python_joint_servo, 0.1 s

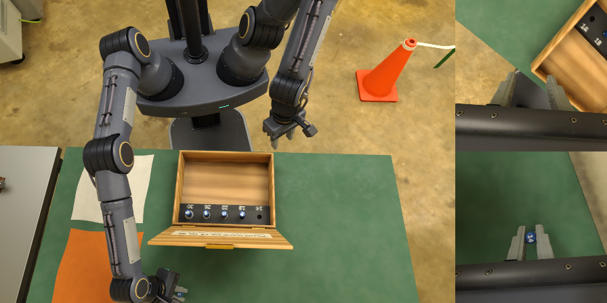R joints 7 83 -7 27 13 59 -76, 733 -181 51, 22 38 -90, 88 -48 1, 13. L joints -3 15 8 127 -43 41 65, 375 199 214, 16 6 -99, 37 -93 0, 45. Torso joints 592. Base. Camera 689 -24 1002, -37 7 -93, 20 98 -1
right.servo_j([0.118, 1.442, -0.116, 0.474, 0.223, 1.022, -1.326])
right.gripper.move(0.013)
left.servo_j([-0.050, 0.264, 0.134, 2.213, -0.755, 0.719, 1.126])
left.gripper.move(0.045)
torso.move(0.592)
base.move(0.000, 0.000, 0.000)

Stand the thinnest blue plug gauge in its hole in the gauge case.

right.servo_j([0.110, 1.369, -0.117, 0.557, 0.222, 1.017, -1.316])
right.gripper.move(0.000)
left.servo_j([-0.051, 0.263, 0.134, 2.214, -0.755, 0.718, 1.127])
